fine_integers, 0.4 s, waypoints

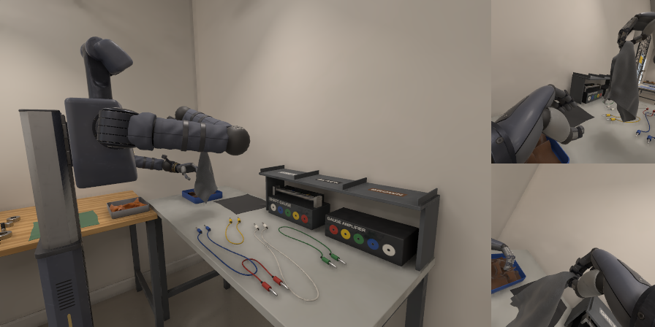R 482 63 373, 43 25 -87, 75 44 50, 0, tips 15 45 122, 21 56 125, 5 55 125, -12 51 122, -28 53 109. L 484 273 169, -2 -85 -52, -84 30 -46, 40, tips 15 -19 125, 21 -74 126, 4 -75 125, -12 -75 122, -28 -77 109. Base. Camera -33 -955 432, 58 80 -15, 81 -59 -2
48175,6251,37252,13909,24424,6486,0,1529,4541,12181,2072,5570,12477,454,5519,12458,-1230,5108,12168,-2773,5264,10914,48387,27337,16918,11231,-21080,11642,3988,1519,-1948,12461,2092,-7419,12551,413,-7452,12514,-1242,-7481,12154,-2796,-7699,10882,0,0,0

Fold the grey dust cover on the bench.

48240,6270,37201,13904,24420,6493,0,1664,5456,11788,2086,4903,12250,472,5134,12273,-1231,5194,12170,-2757,5355,10916,48132,25294,16918,12186,-18026,12504,3914,1538,-1922,12489,2094,-7459,12518,411,-7487,12504,-1244,-7514,12150,-2789,-7684,10882,20,0,0
